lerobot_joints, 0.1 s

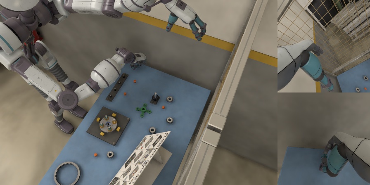R joints 82 2 -78 88 50 -62 14, 600 355 18, -1 2 -100, 38 93 1, 4, tips 24 39 132, 27 73 135, 9 54 87. L joints 127 8 -35 42 22 -100 15, 952 189 668, 7 17 -98, -98 -15 -10, 119, tips 21 14 152, 30 -130 154, 6 -130 154. Torso joints 483. Camera 1253 -597 1458, -31 45 -84, 83 56 -1
{"right_j1.pos": 81.7, "right_j2.pos": 1.9, "right_j3.pos": -77.6, "right_j4.pos": 88.2, "right_j5.pos": 50.5, "right_j6.pos": -61.7, "right_j7.pos": 14.2, "right_grip.pos": 3, "right_thumb_x.pos": 24.4, "right_thumb_y.pos": 39.3, "right_thumb_z.pos": 132.3, "right_index_x.pos": 27.4, "right_index_y.pos": 72.6, "right_index_z.pos": 134.7, "right_middle_x.pos": 9.0, "right_middle_y.pos": 53.9, "right_middle_z.pos": 86.6, "left_j1.pos": 126.7, "left_j2.pos": 8.0, "left_j3.pos": -34.9, "left_j4.pos": 42.0, "left_j5.pos": 21.7, "left_j6.pos": -100.2, "left_j7.pos": 15.1, "left_grip.pos": 100, "left_thumb_x.pos": 21.4, "left_thumb_y.pos": 13.5, "left_thumb_z.pos": 151.9, "left_index_x.pos": 29.9, "left_index_y.pos": -129.6, "left_index_z.pos": 153.6, "left_middle_x.pos": 5.8, "left_middle_y.pos": -130.1, "left_middle_z.pos": 154.5, "t1.pos": 483.4}

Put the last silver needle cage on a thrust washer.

{"right_j1.pos": 83.2, "right_j2.pos": 4.1, "right_j3.pos": -76.9, "right_j4.pos": 90.9, "right_j5.pos": 51.8, "right_j6.pos": -63.0, "right_j7.pos": 15.3, "right_grip.pos": 0, "right_thumb_x.pos": 25.2, "right_thumb_y.pos": 43.8, "right_thumb_z.pos": 130.7, "right_index_x.pos": 28.1, "right_index_y.pos": 68.1, "right_index_z.pos": 132.8, "right_middle_x.pos": 9.0, "right_middle_y.pos": 53.8, "right_middle_z.pos": 84.0, "left_j1.pos": 126.8, "left_j2.pos": 7.9, "left_j3.pos": -35.0, "left_j4.pos": 41.8, "left_j5.pos": 21.6, "left_j6.pos": -100.2, "left_j7.pos": 15.1, "left_grip.pos": 100, "left_thumb_x.pos": 21.4, "left_thumb_y.pos": 13.5, "left_thumb_z.pos": 151.9, "left_index_x.pos": 29.9, "left_index_y.pos": -129.6, "left_index_z.pos": 153.6, "left_middle_x.pos": 5.8, "left_middle_y.pos": -130.1, "left_middle_z.pos": 154.5, "t1.pos": 483.4}
